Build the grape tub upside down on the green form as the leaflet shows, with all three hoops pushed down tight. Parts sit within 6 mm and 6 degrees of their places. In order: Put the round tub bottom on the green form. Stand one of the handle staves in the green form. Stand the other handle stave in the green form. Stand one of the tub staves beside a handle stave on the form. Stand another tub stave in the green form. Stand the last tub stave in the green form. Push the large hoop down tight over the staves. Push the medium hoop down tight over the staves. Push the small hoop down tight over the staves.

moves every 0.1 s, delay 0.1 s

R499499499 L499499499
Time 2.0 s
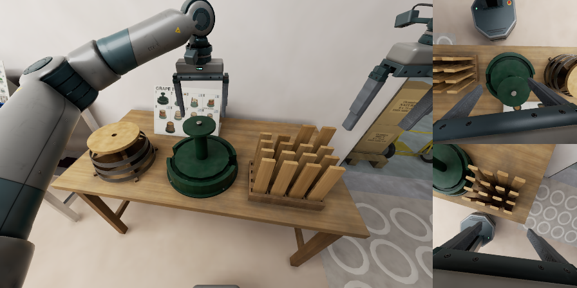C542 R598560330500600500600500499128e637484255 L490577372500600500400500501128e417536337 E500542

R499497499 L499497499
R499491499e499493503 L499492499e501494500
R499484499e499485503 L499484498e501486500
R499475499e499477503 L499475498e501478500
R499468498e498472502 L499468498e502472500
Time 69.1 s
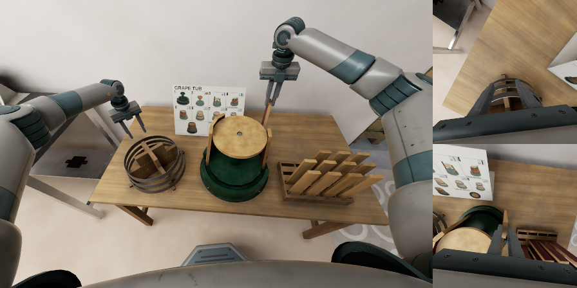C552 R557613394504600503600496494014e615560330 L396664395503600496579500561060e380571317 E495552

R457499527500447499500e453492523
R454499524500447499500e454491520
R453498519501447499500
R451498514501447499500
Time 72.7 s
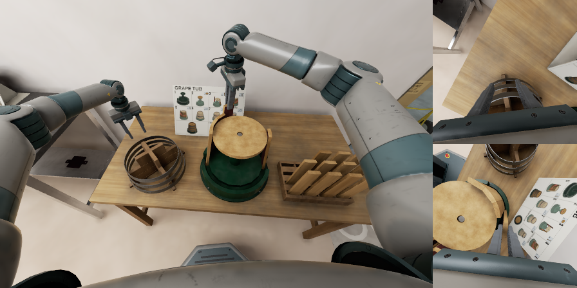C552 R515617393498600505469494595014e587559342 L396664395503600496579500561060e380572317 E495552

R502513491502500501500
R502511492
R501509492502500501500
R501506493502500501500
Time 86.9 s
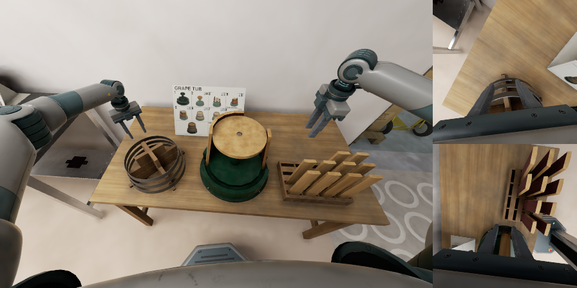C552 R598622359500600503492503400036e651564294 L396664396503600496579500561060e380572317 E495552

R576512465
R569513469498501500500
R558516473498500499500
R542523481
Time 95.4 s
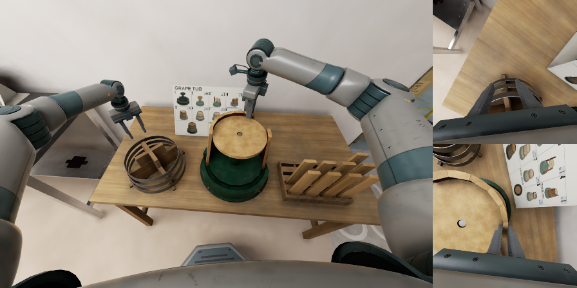C552 R538624387505599509545490589014e606566335 L396664395503600496579500561060e380572317 E495552

R500499499500500500522
hold
hold
hold
R500492498
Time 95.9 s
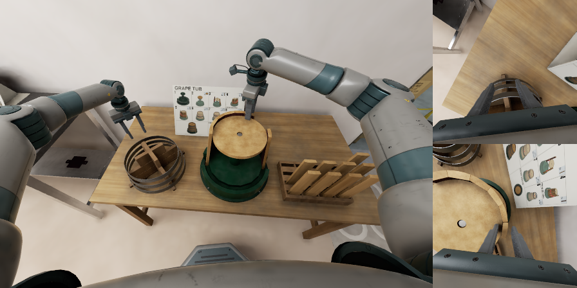C552 R538624387505599509545490589036e606566335 L396664395503600496579500561060e380572317 E495552

R500480496500501500500
R506473493500505501500
R517475490501513501500
R533483485501523502500e527493487
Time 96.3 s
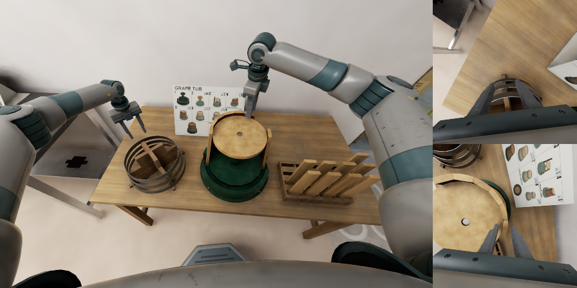C552 R539618386505599509548490587036e606564335 L396664395503600496579500561060e380572317 E495552

R550491479500535503500e543498476
R564497474500544505500
R571501471500549505500
R574505469500552505500
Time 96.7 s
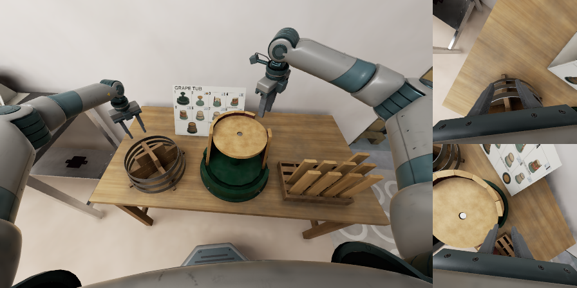C552 R554615380504600508577491563036e618563328 L396664395503600496579500561060e380571317 E495552

R575506469500553504500
R576508468499553504500
R576508469499553504500
R575509469499553504500e546497444
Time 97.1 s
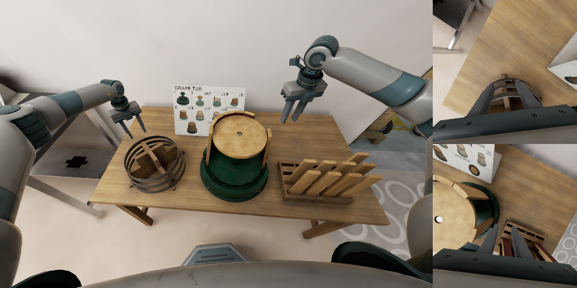C552 R578618371503600506599496510036e636564313 L396664396503600496579500561060e380571317 E495552

R574508469499553503500e541493445
R574508470499553503500
R574508470499553502500
R574508470499553502500
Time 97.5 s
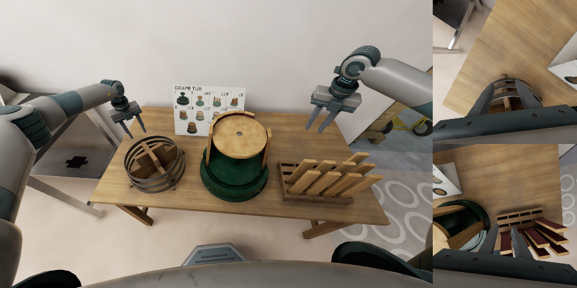C552 R601621361502600504589500454036e651563294 L396664396503600496579500561060e380572317 E495552

R575508469499553502500
R575508469499553502500
R574508469499553502500
R569509470499550501500
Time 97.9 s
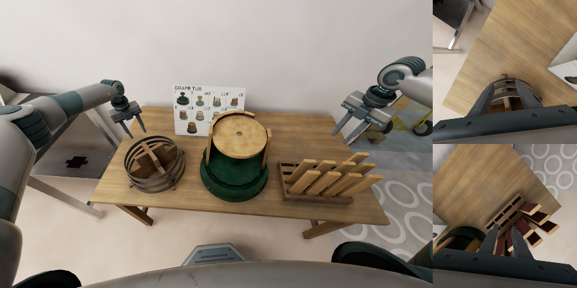C552 R625624352501600502548501412036e660559275 L396664396503600496579500561060e380572317 E495552

R563509473499546501500
R550515478499537500500
R535524484499526500500
R520530490499515500500
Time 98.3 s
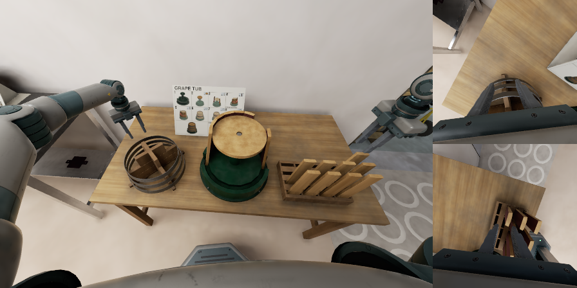C552 R644628344500600500501500400036e664555262 L396664396503600496579500561060e380572318 E495552

R510530494
R504522497
hold
R499505498501500499500
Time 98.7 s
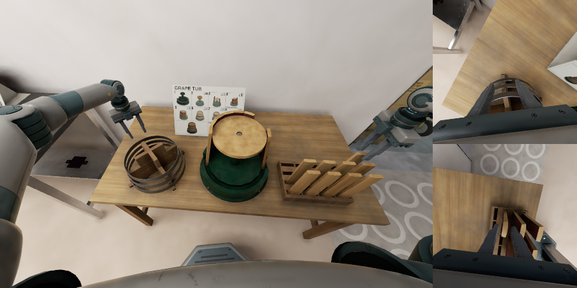C552 R648637342499600499492499400036e664555260 L396664396503600496579500561060e380572318 E495552

R499501499
hold
hold
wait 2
R498498499
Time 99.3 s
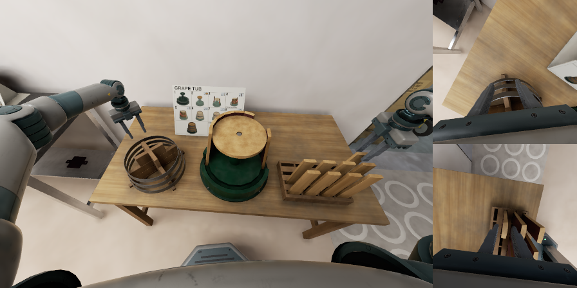C552 R648638343500600500492500400036e664555260 L396664396503600496579500561060e380572318 E495552

hold
hold
hold
R498498499500500500464
hold
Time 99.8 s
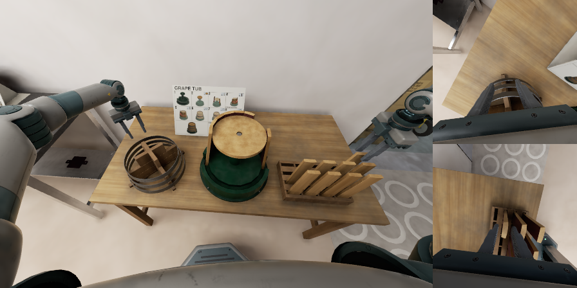C552 R648638343500600500492500400036e664555260 L396664396503600496579500561060e380572318 E495552

hold
R499499499
R499496499
R499484499
R499468499
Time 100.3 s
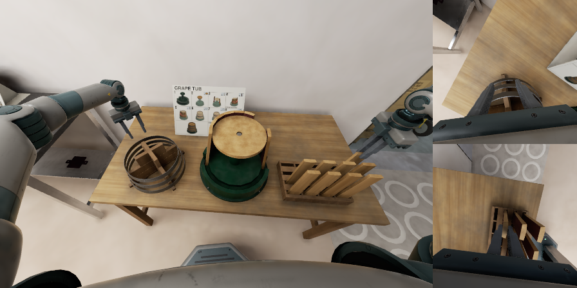C552 R648638343500600500492500400014e664555260 L396664396503600496579500561060e380572318 E495552

R497454499
R492447500500499500500
R478453505500496500500
R462463513500490500500
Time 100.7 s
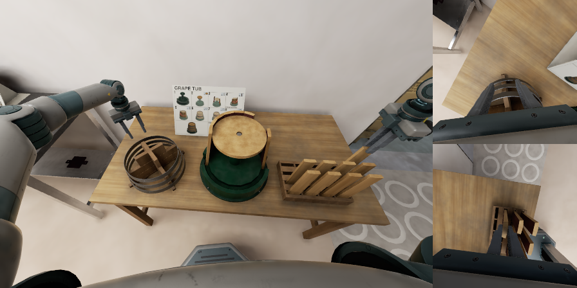C552 R647626343500600500492500400014e664554259 L396664396503600496579500561060e380572318 E495552

R448476522500477499500e490510541
R439485530500463499500
R434491534501454499500
R432494536501449499500
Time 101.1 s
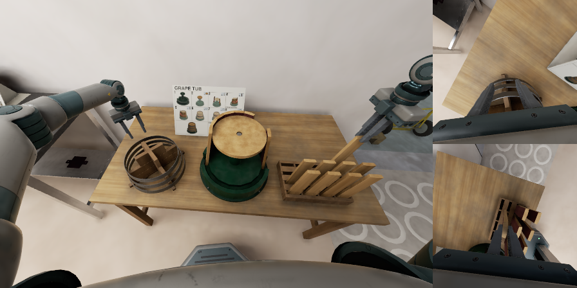C552 R634617349501600500512500401014e662556269 L396664396503600496579500561060e380572318 E495552

R431495536501448499500
R431495535500447499500
R431494536500447499500e464510563
R431494537500447498500e459507564
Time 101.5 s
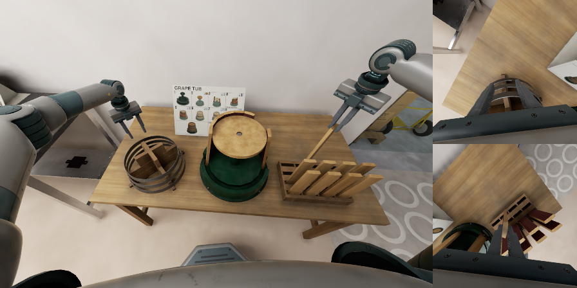C552 R612616361502600501564499423014e654561287 L396664396503600496579500561060e380572317 E495552

R432495537501447498500e456506561
R432495536501447498500e453504559
R432495536500447498500e450503556
R432495535500448498500e446500555
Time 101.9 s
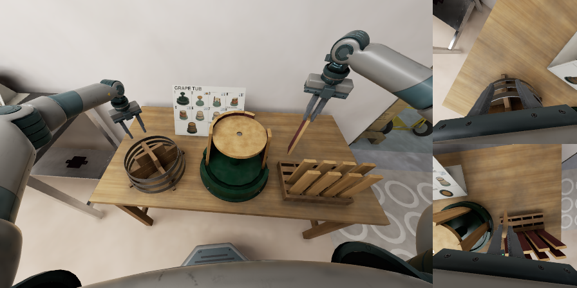C552 R591615373503600502596498472014e642563306 L396664396503600496579500561060e380572317 E495552

R432494534500448498500e445497551
R433496530500449498500
R439499519500455498500
R446503507500462498500
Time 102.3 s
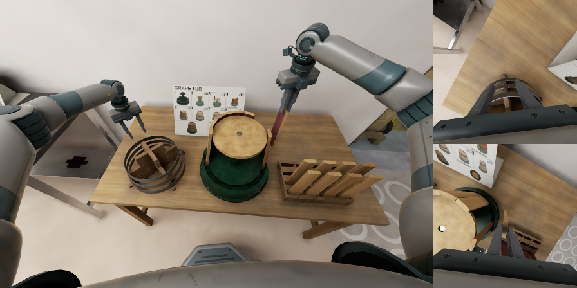C552 R570614384504600503596495528014e626562322 L396664395503600496579500561060e380572317 E495552

R459505497500472499500
R471505493500480500500
R483503493500488500500
R492501496
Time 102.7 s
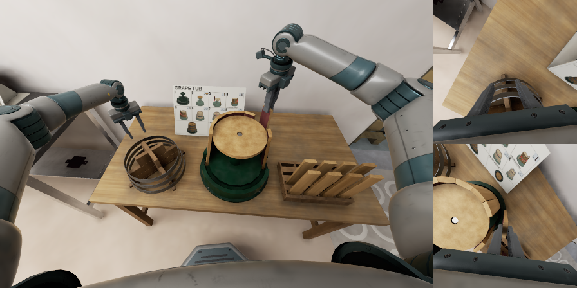C552 R555615386505600504579494560014e617563329 L396664395503600496579500561060e380571317 E495552

hold
hold
hold
hold
hold
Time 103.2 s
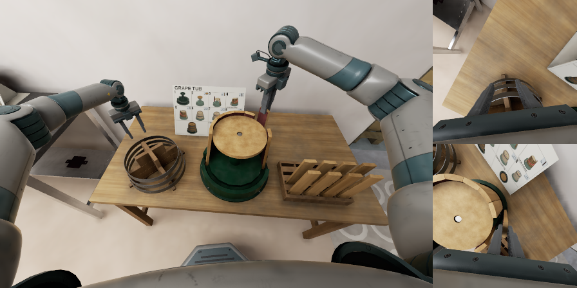C552 R553616385504600504576494565014e616564330 L396664395503600496579500561060e380571317 E495552

R501499498
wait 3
R501498499
hold
hold
R497500495
R494501491
R491504488500500499500
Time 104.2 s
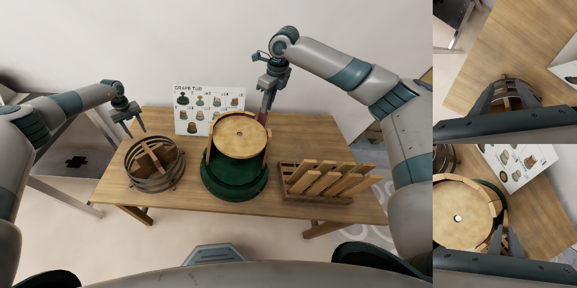C552 R553616385504600504576494564014e616564329 L396664395503600496579500561060e380571317 E495552

R491506489
R492510491
R493512493501500499500
R493513494
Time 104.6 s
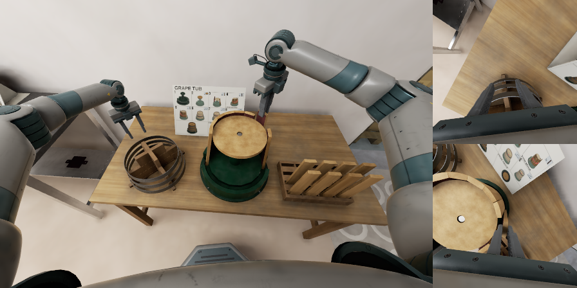C552 R551618382505600504576493564014e615565330 L396664395503600496579500561060e380571317 E495552

R493512495502500498500
R494508496
R495506497502500498500
R497503497
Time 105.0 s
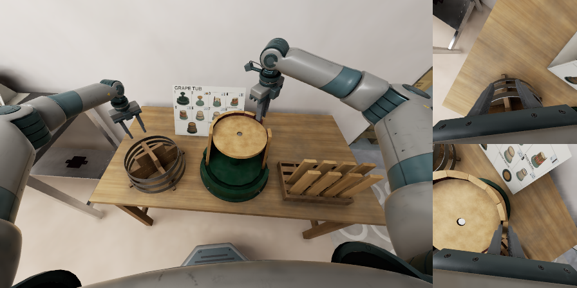C552 R548622381507600506576491564014e614567330 L396664395503600496579500561060e380571317 E495552

hold
hold
hold
R500499499500500500522
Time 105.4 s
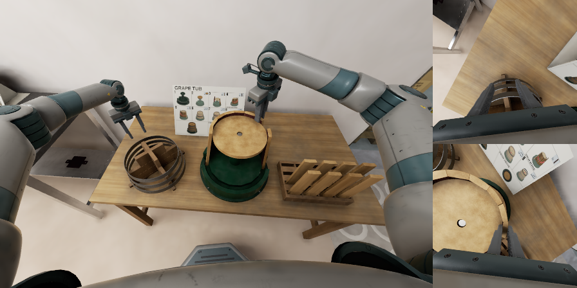C552 R548623380508599507576489564014e613568330 L396664395503600496579500561060e380571317 E495552

hold
hold
hold
R500497499
R500487497
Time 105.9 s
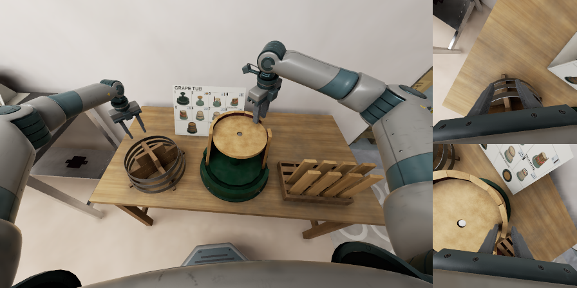C552 R547623380508599507576490564036e613568330 L396664395503600496579500561060e380571317 E495552

R500476495500499500500e500480503
R508473487499495500500e511474497
R520478477498490500500e524477488
R537489462497482501500e541487474
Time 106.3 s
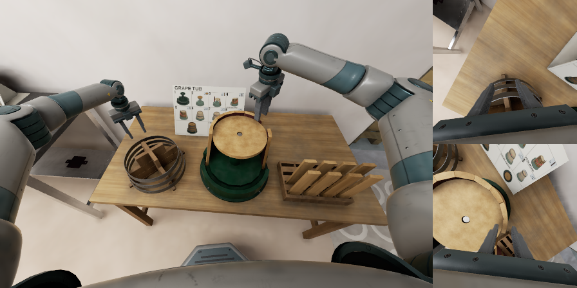C552 R549617378508599507574490566036e615563330 L396664395503600496579500561060e380572317 E495552

R551499449496476501500e556497459
R561507439496471502500e566501445
R565514433495468502500e567502436
R567519432495467502500
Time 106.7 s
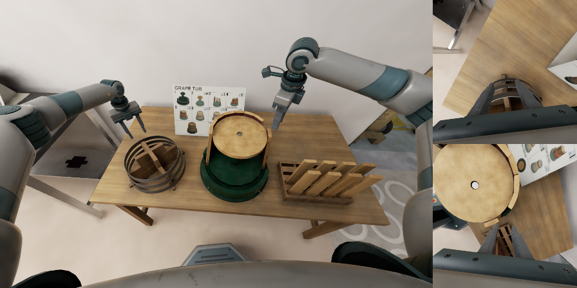C552 R564617363505600505555493583036e630560319 L396664395503600496579500561060e380572317 E495552

R565522433495468502500
R560522439496470503500
R552523446496474502500
R538528460497481502500
